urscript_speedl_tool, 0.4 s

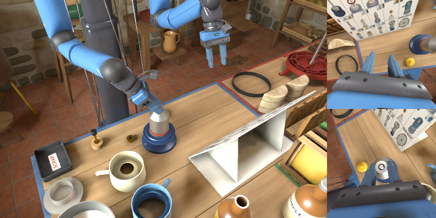R -18 582 622, 59 80 12, 21 0 -98, 33. L 206 475 752, 21 94 -27, -97 17 -17, 39. Base. Camera 776, 0 69 72, 100 -1 0

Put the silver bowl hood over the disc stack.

speedl(in_tool([0.001, 0.001, -0.002, 0.01, 0.00, -0.01]), a=5) # right
rq_move(135) # right
speedl(in_tool([0.000, 0.000, 0.000, 0.00, 0.00, 0.00]), a=5) # left
rq_move(150) # left
set_base([0.000, 0.000, 0.000])
